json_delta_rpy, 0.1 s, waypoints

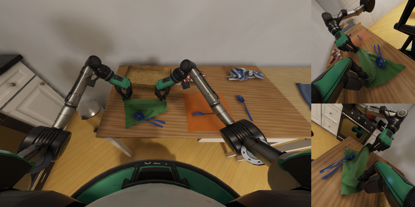R 468 -34 907, -9 4 -100, 4 100 3, 0, tips 15 38 125, 24 48 125, 6 49 126, -10 42 57, -22 41 52. L 465 163 919, -8 -2 -100, 0 100 -2, 0, tips 15 -37 126, 23 -47 125, 7 -48 126, -10 -43 56, -22 -42 51. Base. Head 0 52. Camera 95 0 1376, 58 0 -82, 0 -100 0

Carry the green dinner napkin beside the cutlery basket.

{"right": {"position": {"x": -0.1, "y": -0.1, "z": 0.0}, "thumb": {"thumb_x": 1.5, "thumb_y": 12.8, "thumb_z": -4.0}, "index": {"index_x": -2.1, "index_y": -5.3, "index_z": -2.2}, "middle": {"middle_x": -0.4, "middle_y": -5.3, "middle_z": -2.9}, "ring": {"ring_x": -0.2, "ring_y": 0.2, "ring_z": -0.4}, "little": {"little_x": 0.8, "little_y": -1.2, "little_z": 1.2}}, "left": {"position": {"x": -0.5, "y": -0.2, "z": 0.1}, "rotation": {"roll": -0.1, "pitch": -0.3, "yaw": 0.0}, "thumb": {"thumb_x": 1.9, "thumb_y": -21.8, "thumb_z": -7.8}, "index": {"index_x": -2.5, "index_y": 8.4, "index_z": -3.2}, "middle": {"middle_x": -2.1, "middle_y": 9.4, "middle_z": -5.0}, "ring": {"ring_x": -0.1, "ring_y": -0.3, "ring_z": -0.1}, "little": {"little_x": 0.6, "little_y": 0.3, "little_z": 0.5}}, "base": {"forward": 0.0, "left": 0.6, "turn_left": 0.0}, "head": {"pan": 0.9, "tilt": -0.7}}
